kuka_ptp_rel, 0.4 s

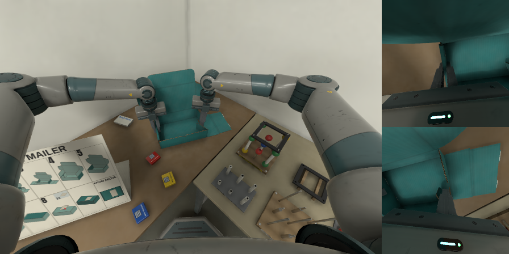R joints 82 25 -94 88 -91 79 -111, 626 -78 53, -8 9 -99, -10 -99 -9, 0. L joints 88 33 -105 100 -95 75 -98, 603 162 46, 0 0 -100, 25 -97 0, 9. Torso joints 755. Base. Head -2 50. Camera 134 -2 625, 64 -2 -77, -4 -100 0

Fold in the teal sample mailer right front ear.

R: PTP_REL {A1 0.12, A2 -2.62, A3 -0.58, A4 0.91, A5 1.16, A6 2.33, A7 3.16}
L: GRIP(6.7)
